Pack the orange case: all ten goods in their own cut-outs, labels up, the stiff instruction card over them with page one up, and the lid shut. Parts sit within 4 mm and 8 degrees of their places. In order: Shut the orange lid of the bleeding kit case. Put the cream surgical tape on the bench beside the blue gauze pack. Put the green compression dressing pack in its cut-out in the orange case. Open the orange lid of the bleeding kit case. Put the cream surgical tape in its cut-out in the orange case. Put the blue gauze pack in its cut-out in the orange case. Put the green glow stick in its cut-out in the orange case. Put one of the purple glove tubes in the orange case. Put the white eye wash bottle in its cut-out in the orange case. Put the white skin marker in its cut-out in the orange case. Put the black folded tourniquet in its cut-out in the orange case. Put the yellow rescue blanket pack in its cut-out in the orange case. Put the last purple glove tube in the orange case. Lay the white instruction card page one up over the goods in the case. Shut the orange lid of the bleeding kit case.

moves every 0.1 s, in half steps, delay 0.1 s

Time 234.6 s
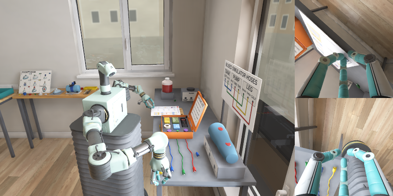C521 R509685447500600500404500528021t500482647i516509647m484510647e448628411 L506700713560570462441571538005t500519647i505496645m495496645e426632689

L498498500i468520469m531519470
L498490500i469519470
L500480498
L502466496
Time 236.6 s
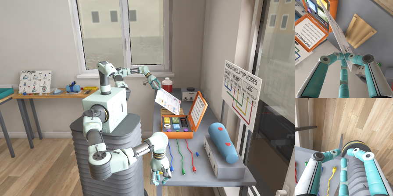C521 R509685447500600500404500528021t500482647i516509647m484510647e448628411 L524642703559571462440570539000t500510643i505499644m496499644e429602688

L509412473513520487500
L494438477520530482500
L484460480522536480500
L478478483525538479500
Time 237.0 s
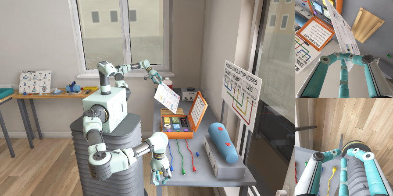C521 R509685447500600500404500528021t500482647i516509647m484510647e448628411 L525631699559570461452570553000t500510643i505499645m496499644e430598687

L478484483523538476500
L480486484523536476500
L482486482523536476500
L484488480525536477500
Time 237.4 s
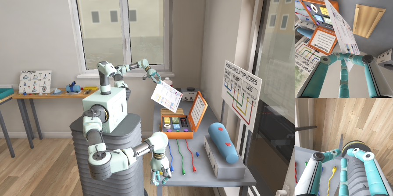C521 R509685447500600500404500528021t500482647i516509647m484510647e448628411 L522629696560568457474566570000t500510643i505499645m496499644e427600687

L486488480525538477500
L486490480525538477500
L488490483525536477500
L488492483525536477500
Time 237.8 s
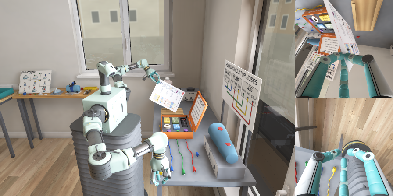C521 R509685447500600500404500528021t500482647i516509647m484510647e448628411 L520627693559567454499557582000t500510643i505499645m496499644e425602687

L490492483525536475500
L490492481523536474500e498520504
L492492479523536474500e498524504
L492494479523534474500e498524504
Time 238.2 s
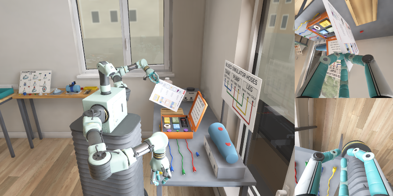C521 R509685447500600500404500528021t500482647i516509647m484510647e448628411 L519627690559565451524543587000t500510643i505499645m496499644e424605687

L494494477525534475500e500520504
L494494477523534474500
L494494477523536474500
L494496477523536472500
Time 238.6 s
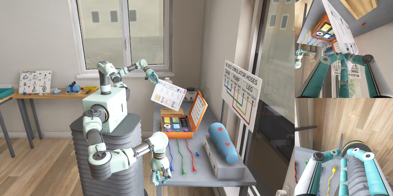C521 R509685447500600500404500528021t500482647i516509647m484510647e448628411 L519626686558563449546526585000t500510643i505499645m496499644e423609687

L495496475523536472500
L497498473523534472500
L499498474523534472500
L501498474523534472500
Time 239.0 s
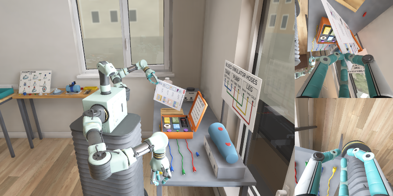C521 R509685447500600500404500528021t500482647i516509647m484510647e448628411 L518626682557562446565506576000t500510643i505499645m496499644e423612688

L501500472523534470500
L501500472523534470500
L501502470523532470500
L504502468521532470500
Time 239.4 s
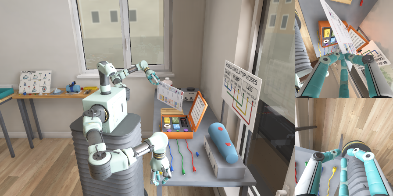C521 R509685447500600500404500528021t500482647i516509647m484510647e448628411 L519626677556560443578485561000t500510643i505499645m496499644e424615688

L504504466521532470500
L506502466521534470500
L506502466523534470500e515528506
L508504467522532468500e517530506
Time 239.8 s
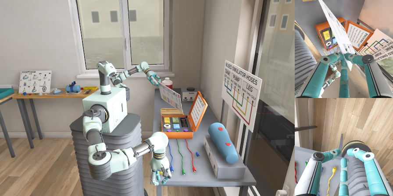C521 R509685447500600500404500528021t500482647i516509647m484510647e448628411 L521627671555558440584462539000t500510643i505499644m496499644e425618689

L508504465522532468500
L508506465522532468500
L506504462522532468500
L508506461522532468500
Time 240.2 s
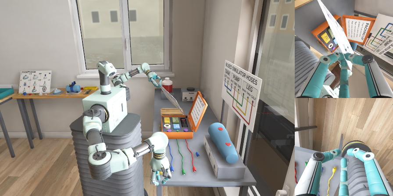C521 R509685447500600500404500528021t500482647i516509647m484510647e448628411 L522629666554557437581446520000t500510643i505499644m496499644e427623689

L508508461522532468500
L510508461520532468500
L511508459520530466500
L513508459520530466500
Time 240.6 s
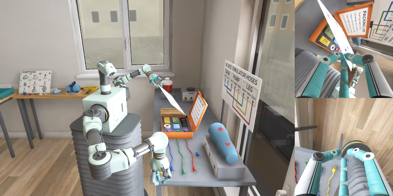C521 R509685447500600500404500528021t500482647i516509647m484510647e448628411 L525631659552555434570429496000t500510643i505499644m496499644e429626690

L513508457520530466500
L513510457520530466500
L513512455520530466500
L511514453520530466500
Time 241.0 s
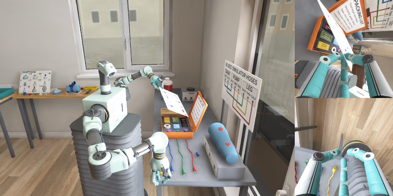C521 R509685447500600500404500528021t500482647i516509647m484510647e448628411 L527632652551553432555419478000t500510643i505499644m496499644e432629690

L512514451520530466500
L512514451520530466500e524520503
L513514451518530466500e526520503
L515514451518528466500e530522501
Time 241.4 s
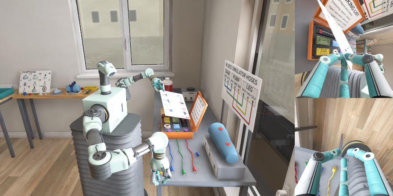C521 R509685447500600500404500528021t500482647i516509647m484510647e448629411 L530636643549551429531414459000t500510643i505499645m496499644e435632691

L515512451516526468500
L515512453515524470500
L513516455513522471500
L511522459513520475500
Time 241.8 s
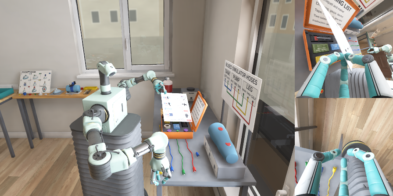C521 R509685447500600500404500528021t500482647i516509647m484510647e448628411 L533639635547549427509415448000t500510643i505499645m496499644e440634691

L510526463511516477500
L505522474
L501512488503506492500
L498502496
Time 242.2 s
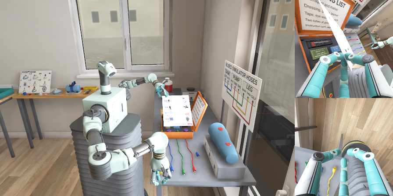C521 R509685447500600500404500528021t500482647i516509647m484510647e448628411 L534642631547549426499417445000t500510643i505499645m496499644e441635691

hold
hold
L498512498500500498500
L500526496500502496500
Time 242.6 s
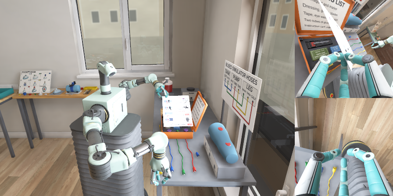C521 R509685447500600500404500528021t500482647i516509647m484510647e448628411 L534643631546549426499417444000t500510643i505499645m496499644e441635691

L500534496
L500532498500502496500
L498520500
L498510500
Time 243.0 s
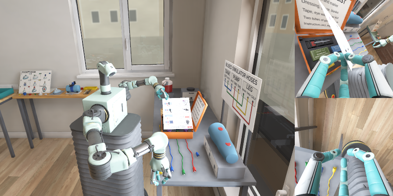C521 R509685447500600500404500528021t500482647i516509647m484510647e448628411 L534648631546548426497417444000t500510643i505499645m496499644e440636691

hold
hold
hold
L496504504502500504500
L495510506503500506500
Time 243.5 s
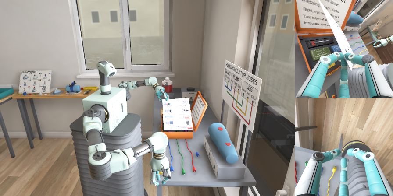C521 R509685447500600500404500528021t500482647i516509647m484510647e448628411 L534649631546549426497417444000t500510643i505499645m496499644e440636691

L494518503
L496522500
L496524502500500502500e502510498
L497522506498498504500
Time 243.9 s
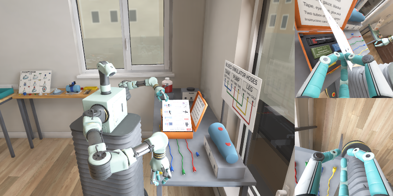C521 R509685447500600500404500528021t500482647i516509647m484510647e448628411 L534652632545551426499418443000t500510643i505499645m496499644e440636691

L498522514
L498526518497496506500
L498532520495496506500
L498540522495496508500
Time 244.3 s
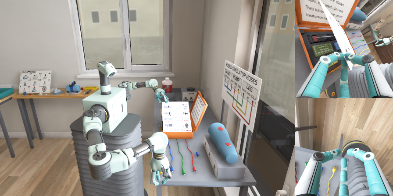C521 R509685447500600500404500528021t500482647i516509647m484510647e448628411 L534657634545551426502417444000t500510643i505499644m496499644e439637690

L498544522495496508500
L499546524495496509500
L500546522497496510500
L500546520497496510500
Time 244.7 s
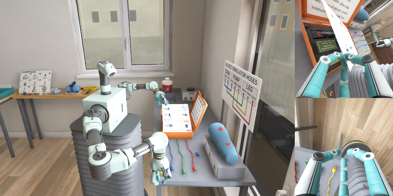C521 R509685447500600500404500528021t500482647i516509647m484510647e448628411 L534665638544550426507416447000t500510643i505499645m496499644e438638690

L500546516497496510500e506510499
L498548514495498509500
L498548514495498509500
L498548514495498509500
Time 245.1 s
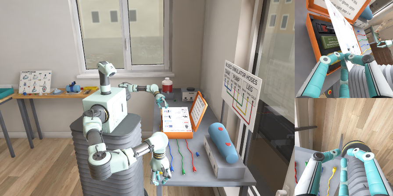C521 R509685447500600500404500528021t500482647i516509647m484510647e448628411 L534673640542551425513415449000t500510643i505499645m496499644e439640690

L499542510497498508500t500479486
L499536508497498508500
L498528504
L498522504499498506500
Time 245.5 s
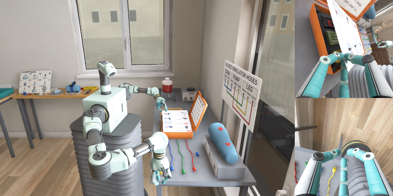C521 R509685447500600500404500528021t500482647i516509647m484510647e448628411 L534680642541551424517414452000t500510643i505498645m496498644e441641690

hold
L498504502500500502500
hold
Lt500480487
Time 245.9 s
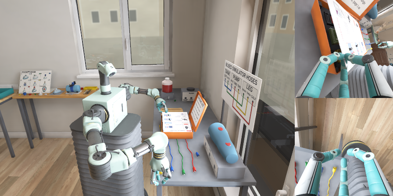C521 R509685447500600500404500528021t500482647i516509647m484510647e448628411 L534683643540551424519414453000t500509642i505498645m496498644e441641690

L498498500
hold
Lt500511500i499500500m501500500
Lt500519504
Lt500520504i499500500m501500500
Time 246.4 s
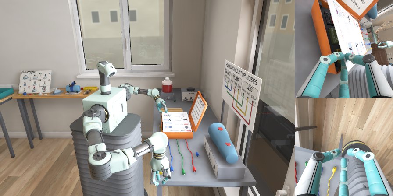C521 R509685447500600500404500528021t500482647i516509647m484510647e448628411 L534683643540551424519414453007t500522644i507499646m494498645e441641690

Lt500524504
Lt500524502i498500499m502500499
Lt500525501
Lt500520499
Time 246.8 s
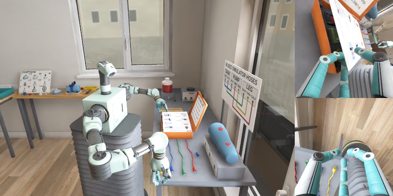C521 R509685447500600500404500528021t500482647i516509647m484510647e448628411 L534683643540551424519414452025t500547648i507498646m494498646e441641690

Lt500512499
hold
hold
L498498500510500499500t500501500
L498498500520500498500
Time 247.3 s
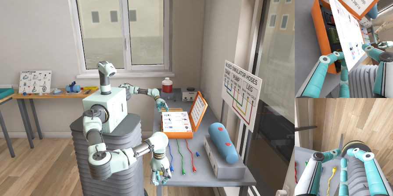C521 R509685447500600500404500528021t500482647i516509647m484510647e448628411 L534683643540551424519414452033t500559647i507498646m494498645e441641690

L498498500528500497500
L498498498532500498500e501470506
L498500498534500498500
L498500498536500498500
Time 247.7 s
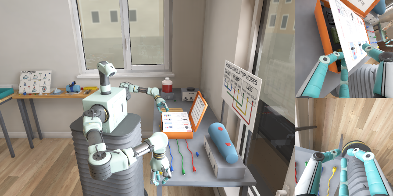C521 R509685447500600500404500528021t500482647i516509647m484510647e448628411 L534684643540562433518423439033t500560647i507498646m494498645e441636691

L500498500536500498500
L498498500536500498500
L498498500536500498500
L498500500534500498500e512480503
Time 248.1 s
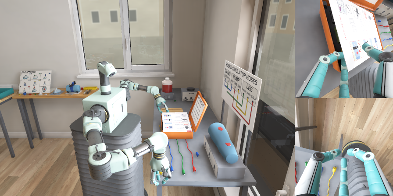C521 R509685447500600500404500528021t500482647i516509647m484510647e448628411 L534684643541574447518437425033t500560647i507498646m494498645e443630692

L498500500532500498500
L500500502530500497500
L499498506
L499498512512500499500
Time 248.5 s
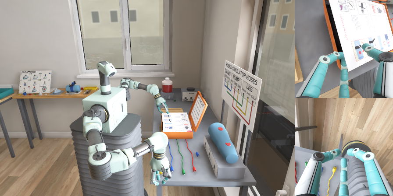C521 R509685447500600500404500528021t500482647i516509647m484510647e448628411 L534685644542583462517452414033t500560647i507498646m494498645e445627692

L498498518
L498498520
L498498520
L500496520
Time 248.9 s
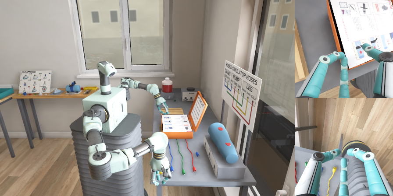C521 R509685447500600500404500528021t500482647i516509647m484510647e448628411 L534685647542584465517455413033t500560647i507498646m494498645e444627692

L500498520
L500496520
L498488520
L497474524
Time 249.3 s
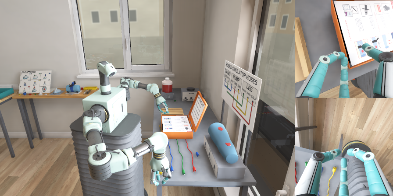C521 R509685447500600500404500528021t500482647i516509647m484510647e448628411 L535685650542584465517454413033t500560647i507498646m494498645e443627692

L499462528
L498454532
L500454532
L499460528
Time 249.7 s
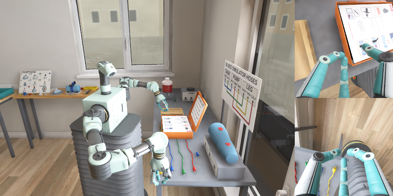C521 R509685447500600500404500528021t500482647i516509647m484510647e448628411 L535680655542584465517454413033t500560647i507498646m494498645e441625692

L500472520
hold
hold
L498496500
